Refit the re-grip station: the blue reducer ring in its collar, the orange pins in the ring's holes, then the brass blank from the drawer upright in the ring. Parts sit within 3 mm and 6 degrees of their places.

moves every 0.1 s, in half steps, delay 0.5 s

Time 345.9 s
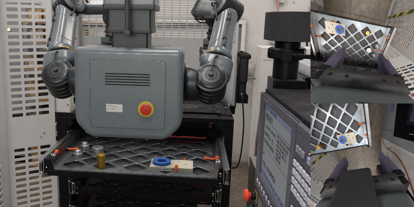C511 R568549702501600501599499489094e568487626 L454550707500600501401500511094e420485640

hold
R500496500 L500496500
R500484500e500484500 L500484500e500484500
R500468500e502466501 L500466500e500466500
R499454502e497456501 L502454501e503456499
R500448500e490458501 L500448500e508456498
R500452500e495460501 L500454500e505458499
R500458500e499460502 L500460500e500460500
R500462500e500460500 L500462500e499460502
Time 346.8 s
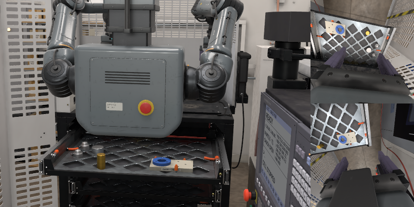C511 R568546702501600501599499489094e568486626 L454547707500600501401500511094e421484640

R500460500e500460500 L499458502e500460500
R500462500e502460501 L500462500e500460500
R502464501e504460500 L500466500e495462501
R500474500e513464498 L500474500e489466503
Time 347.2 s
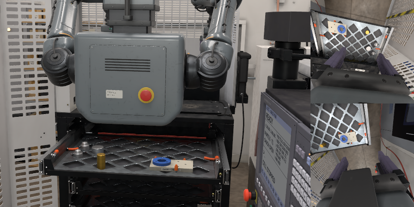C511 R568536702501600501599499489094e566476626 L454536707500600501401500511094e422474639

Re510480499
R500500500
hold
hold
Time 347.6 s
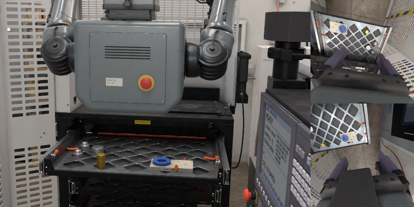C511 R568527702501600501599499489094e567467626 L454527707500600501401500511094e422465639

hold
hold
B499501497
B498504492
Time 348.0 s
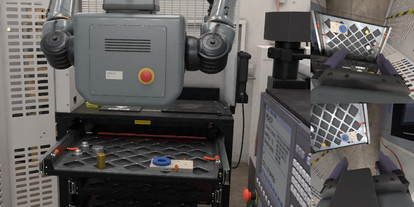C511 R568525702501600501599499489094e568463626 L454525707500600501401500511094e420461640

B497507486
B496510481
B495512475
B494515470
B493517465
